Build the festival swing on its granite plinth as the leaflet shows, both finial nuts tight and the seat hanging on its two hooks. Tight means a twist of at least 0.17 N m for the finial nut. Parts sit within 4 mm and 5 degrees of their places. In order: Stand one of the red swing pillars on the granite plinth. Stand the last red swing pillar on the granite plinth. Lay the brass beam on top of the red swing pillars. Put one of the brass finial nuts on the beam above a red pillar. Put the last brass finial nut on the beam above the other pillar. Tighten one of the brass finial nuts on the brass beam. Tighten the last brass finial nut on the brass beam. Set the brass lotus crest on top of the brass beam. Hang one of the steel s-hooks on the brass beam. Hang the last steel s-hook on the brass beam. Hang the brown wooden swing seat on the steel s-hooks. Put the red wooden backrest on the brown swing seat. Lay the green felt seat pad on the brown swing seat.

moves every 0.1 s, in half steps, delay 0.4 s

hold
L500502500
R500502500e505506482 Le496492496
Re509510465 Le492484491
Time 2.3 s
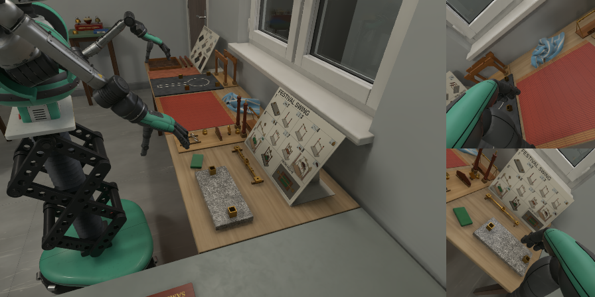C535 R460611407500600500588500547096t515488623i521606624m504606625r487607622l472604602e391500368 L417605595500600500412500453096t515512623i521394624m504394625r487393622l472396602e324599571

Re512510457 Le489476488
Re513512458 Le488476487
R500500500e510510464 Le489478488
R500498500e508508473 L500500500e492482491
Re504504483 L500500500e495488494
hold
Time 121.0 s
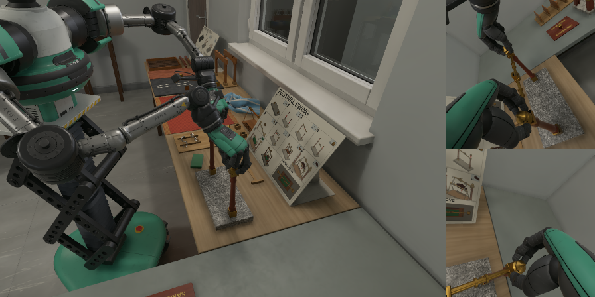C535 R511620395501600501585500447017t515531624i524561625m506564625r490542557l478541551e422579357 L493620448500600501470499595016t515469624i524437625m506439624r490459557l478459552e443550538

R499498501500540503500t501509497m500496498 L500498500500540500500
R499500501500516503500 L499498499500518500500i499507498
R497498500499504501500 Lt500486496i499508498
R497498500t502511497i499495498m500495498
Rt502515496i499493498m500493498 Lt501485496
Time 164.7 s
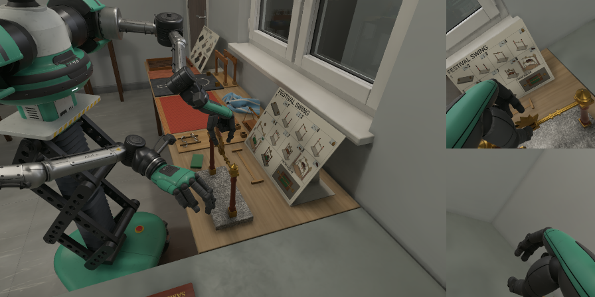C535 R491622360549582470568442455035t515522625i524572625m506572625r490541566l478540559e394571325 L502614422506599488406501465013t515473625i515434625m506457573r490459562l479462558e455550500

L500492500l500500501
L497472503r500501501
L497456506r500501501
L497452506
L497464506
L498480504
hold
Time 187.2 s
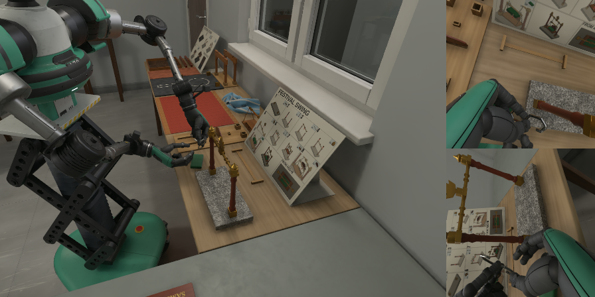C535 R470649457587492549545555429019t515530624i524564626m506564625r490541566l479540560e413600382 L482644461503558419446433450000t515463625i517447626m506456568r490458560l478460554e427562552

R522498512499496499500
R521496514
R518496511
hold
R501498501
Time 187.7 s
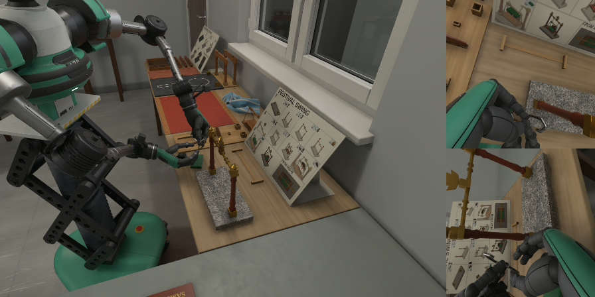C535 R476649458582490556552553433019t515530624i524564626m506564625r490541566l479540560e416598382 L482644461503558419446433450000t515463625i517447626m506456568r490458560l478460554e427562552

hold
hold
Rt500502500i500497500m500498500
Rt500504500i500494500m500496500
Rm500495500
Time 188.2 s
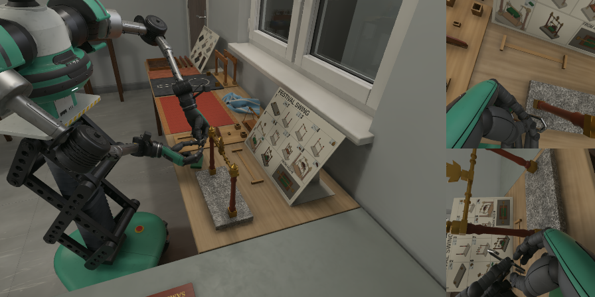C535 R478648460582490557553552433019t515530624i524564626m506564625r490541566l479540560e416597383 L482644461503558419446433450000t515463625i517447626m506456568r490458560l478460554e427562552

Rt500503500i500494499m500495500
Rt500503500i500494499m500495500
Rt500503500i500495500m500495500
Rt500503500i499495500m500495500
Rt500503500i499495500m500495500
Rt500502500i499499499m500496500
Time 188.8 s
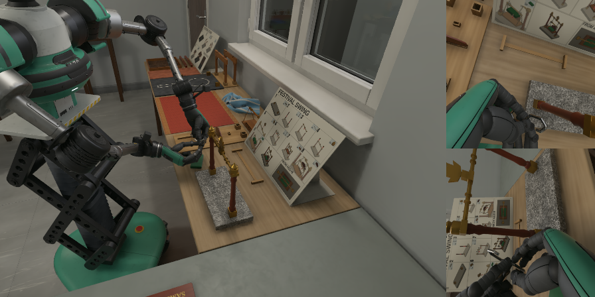C535 R478648460582490557553552433009t515534624i524557625m506558625r490541566l479540560e416597383 L482644461503558419446433450000t515463625i517447626m506456568r490458560l478460554e427562552

Rt501503499i499497499m500499499l500500499
Rt501506498i499496498m500499498r500500497l500500497 Li500505498
hold
Rt500506498i499494498m500497499r500500497
Rr500500497l501501498 Lt501496499i501504499
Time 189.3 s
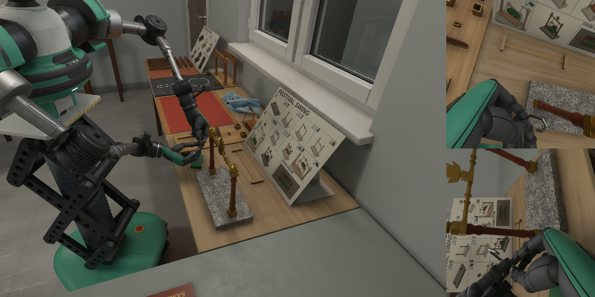C535 R478649460582490557553552433003t515536624i524555626m506553626r490541566l479540559e416597383 L482644462503558419446433450000t515463625i517447626m506456568r490458560l478460554e427562552

Rl501501498 Lt500499500i500501500
Rr500500497l500501498 Lt500501500i500499500
Lt500501500
Rr500501498l500500498 Lt500502500i499498500
Lt500502500i499497500
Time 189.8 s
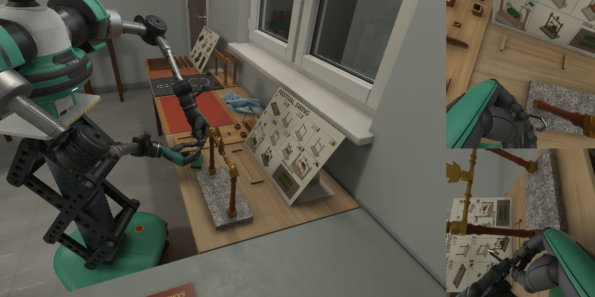C535 R478649460582490557553552433002t515537624i524554626m506553625r490541562l479540556e416597383 L482644462503558419446433450000t515463625i516447626m506456568r490458560l478460554e427562552

Lt500505500i499492500m500500501r500500501l500500501
Lt500503500i499491500m500501503r500501503l500500502
Lt500501500i499492500m500500505r500501504
Li500497500m500500505r500502503l500500502
Lt500499499i500501500m500500502r500501503
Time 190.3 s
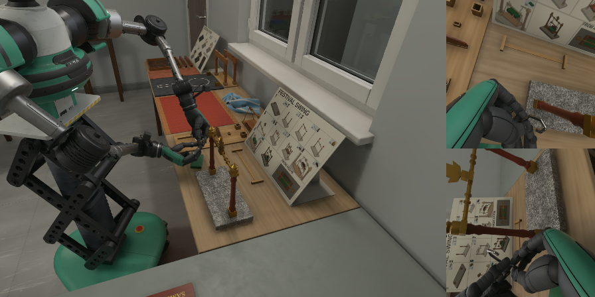C535 R478649460582490557553552433001t515537624i524554626m506553625r490541559l479541553e416597383 L482644462503558419446433450000t515466625i516446625m506456568r490458560l478460554e427562552

Lm500500502l500500502
Lt500499500
R500500500 Lr500500501l501501502
L500498503
Ri499497499m500496498r499501499 L499488517
R497500497499500499500 L497476532
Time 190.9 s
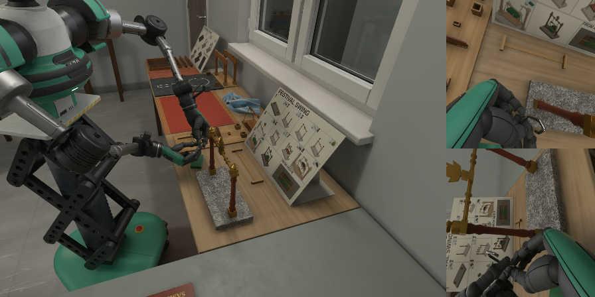C535 R478648460582490557553552433001t515537624i524553626m506553625r490541559l479541553e416597383 L482644461503558419446433450005t515467624i516439625m506457574r490460565l478460558e427562552

R491502481490498498500 L497468544
R483504461479498498500e496498463 L495470548504502502500
R487500439468498492500e491500449 L494486549517502504500
R496494425461502484500 L491504549529500508500
R516484417458508478500 L486518556542500510500
R533476418460514474500 L484528566553500514500
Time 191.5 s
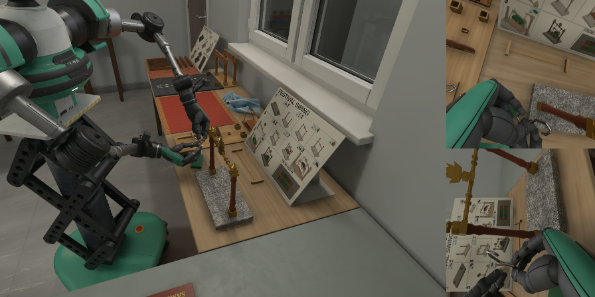C535 R478649459581491558554550432001t515537624i524553626m507553625r490542558l479541553e416597382 L482640468503558419446433450004t515467625i516439625m506457574r490460566l479461559e423558556

R537476425463518477500 L484532572557500515500e531496480
R532480438468518483500 L483534573560500515500
R530484456476514489500 L483536573563500515500
R527492476485508495500 L484536572563500515500
R528496496493504498500 L486534567557500515500
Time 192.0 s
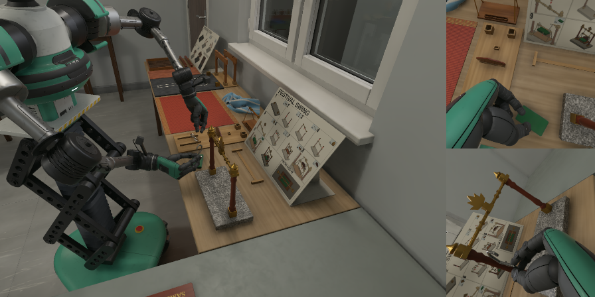C535 R480646437584500554554511416001t515537624i524553626m507553625r490542558l478541553e416594370 L478643486496583444451450429004t515467625i516439625m506457574r490460566l479461559e423555557

R529498506 L485534560552500515500
R520498506 L487534545539500510500
L492534529527502505500
L492534515
L493534507506500500500e509512486
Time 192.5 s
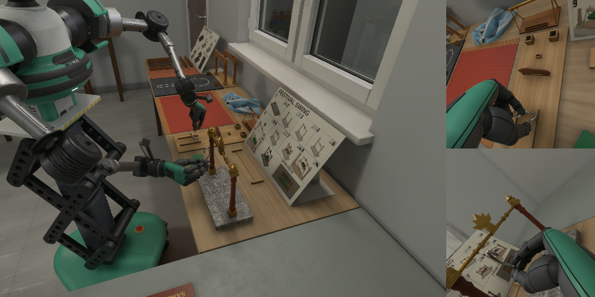C535 R489643429589502546546494412001t515537624i524553626m507553625r490542558l478541553e418593370 L473653507483598494455487412004t515467625i516439625m506457574r490460566l479461559e432559548

L494522503
hold
hold
hold
R499500501501504501500
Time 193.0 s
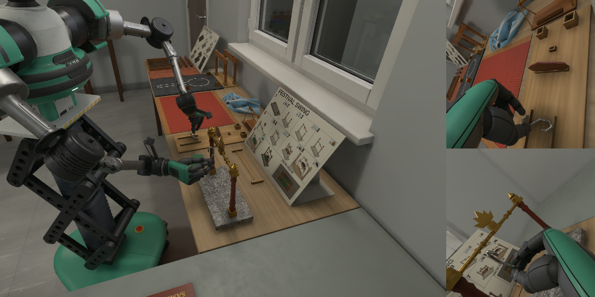C535 R490643429589502546546494411001t515537624i524553626m507553625r490542558l478541553e418593371 L471662513479597510455500411004t515467625i516439625m506457574r490460566l479461559e436563544

R499500501503510506500
R499500501503512506500
R500500503504512504500
R504498504504510504500
R512498508504510504500
R524498511t502506498
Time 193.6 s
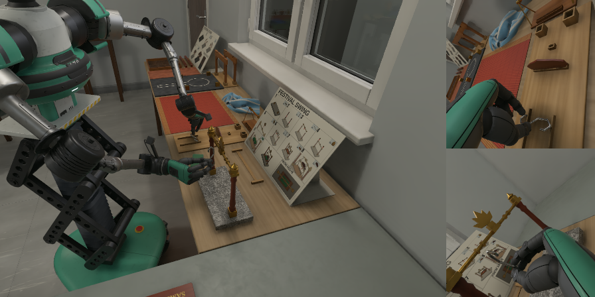C535 R490643430590503543543496410001t515537624i524553626m507553625r490542558l478541553e418593371 L470662513479597510455500411004t515467625i516439625m506457574r490460566l479461559e435563544

R533498513
R533494513
R528488510
R517476506
R506466500
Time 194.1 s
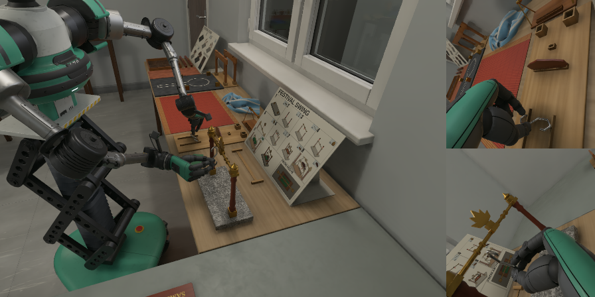C535 R494643431593505535535500406001t515537624i524553626m507553625r490542558l478541553e419594377 L470662513479597510455500411004t515467625i516439625m506457574r490460566l479461559e435563544

R500460497
R499460499
R492474497
R482488495
R479496492
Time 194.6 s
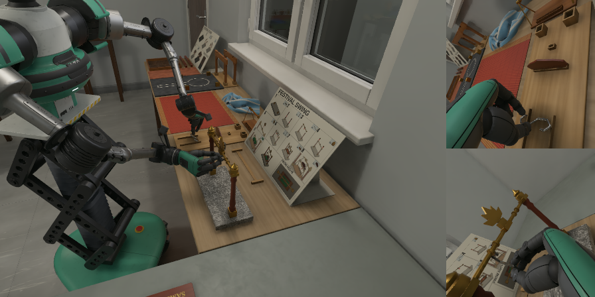C535 R499638433593505535535500406001t516537624i524553626m507553625r490542558l478541553e421591376 L470662513479597510455500411004t515467625i516439625m506457574r490460566l479461559e435563544

R480500494
R487510495
R493520498e498502507
R497520500
R500516500
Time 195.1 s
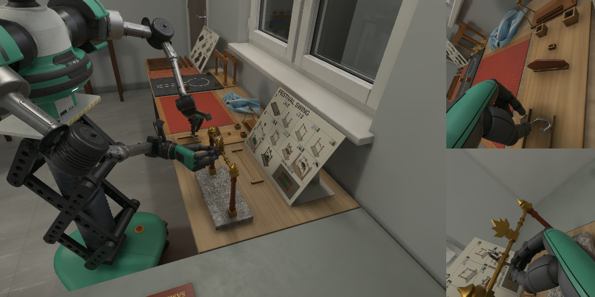C535 R496633432593505535535500406001t516537624i524553626m507553625r490542558l478541553e421590372 L470662513479597510455500411004t515467625i516439625m506457574r490460566l479461559e435563544

R500512500t500506498
R500504500
hold
hold
Rt500504499i500498499m499498499
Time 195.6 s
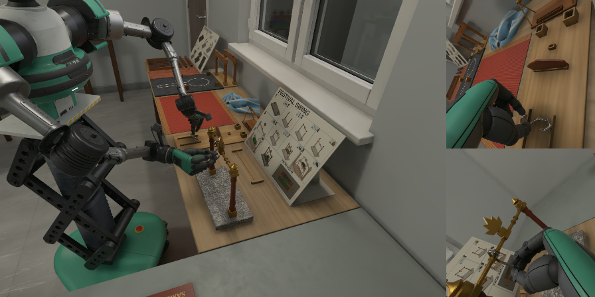C535 R494637431593505535535500406001t516537624i524553626m507553625r490542558l478541553e420592374 L470662513479597510455500411004t515467625i516439625m506457574r490460566l479461559e436563544

Rt500501500i500499500m500499500
Rt500499500i500501500m500501500
Rt500499500i500502500m500502500
Rt500498500i500503500m500503500
Rt500497500i500503500m500503500
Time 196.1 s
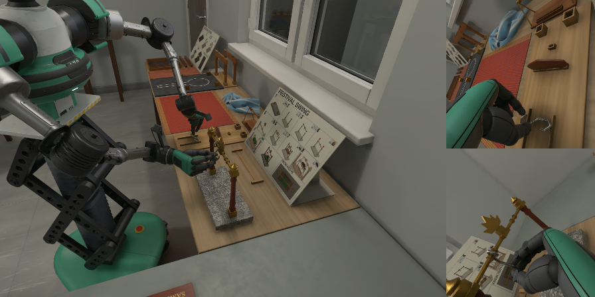C535 R494638431593505535535500406002t515536624i524553626m506553625r490542558l478541553e420592374 L470662513479597510455500411004t515467625i516439625m506457574r490460566l479461559e435563543

Rt500492500i500510500m500510500r500500502l500500502
Rr500499505l500500503
Rt500496500m500507500r500500504
Rr500500503l500500503
R493498498r500500502
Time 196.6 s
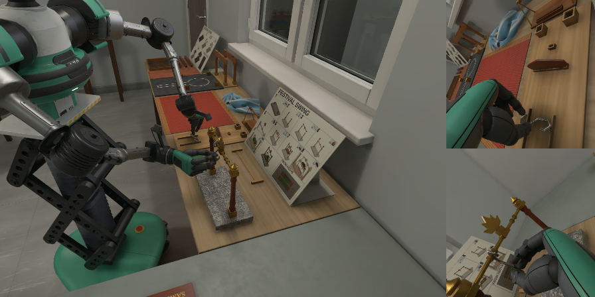C535 R494637431593505535535500406012t515532624i524558626m507558625r490542558l478541553e420592374 L470662513479597510455500411004t515467625i516439625m506457574r490460566l479461559e435563544

R480498494r500500502
R467498487l500500501
R458498484r500499501
R457498483r500499501
R464498487l501499501
